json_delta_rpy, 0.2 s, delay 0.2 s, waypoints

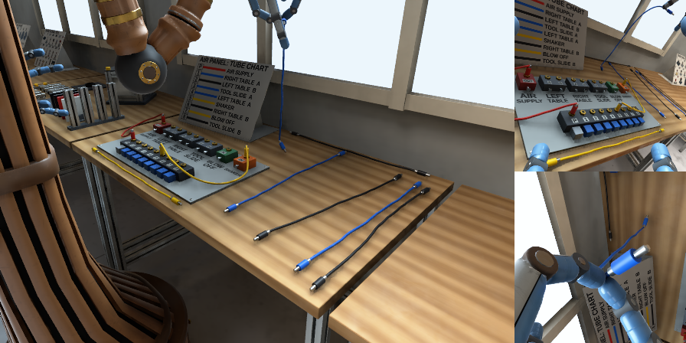R 577 -293 444, 55 1 -84, -52 78 -34, 0, tips 0 -7 165, 121 0 174, 0 11 165, -121 0 174. L 123 297 244, 84 -55 1, -19 -26 95, 195, tips 0 110 179, 110 0 179, 0 -109 179, -109 0 179. Camera -220 -1006 505, 63 64 -44, 72 -70 0

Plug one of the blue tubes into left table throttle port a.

{"right": {"position": {"x": -19.3, "y": 35.5, "z": -4.6}, "rotation": {"roll": 7.2, "pitch": 1.4, "yaw": -10.9}, "thumb": {"thumb_x": 0.0, "thumb_y": 6.1, "thumb_z": -4.2}, "index": {"index_x": 0.1, "index_y": 0.0, "index_z": -0.1}, "middle": {"middle_x": -0.2, "middle_y": -8.7, "middle_z": -6.0}, "ring": {"ring_x": 0.2, "ring_y": 0.0, "ring_z": 0.1}}, "left": {"position": {"x": -0.2, "y": -0.4, "z": 0.1}, "thumb": {"thumb_x": 0.0, "thumb_y": 0.5, "thumb_z": 0.1}, "index": {"index_x": -0.3, "index_y": 0.0, "index_z": 0.8}, "middle": {"middle_x": 0.0, "middle_y": -0.4, "middle_z": -0.2}, "ring": {"ring_x": -0.7, "ring_y": 0.0, "ring_z": 0.2}}}
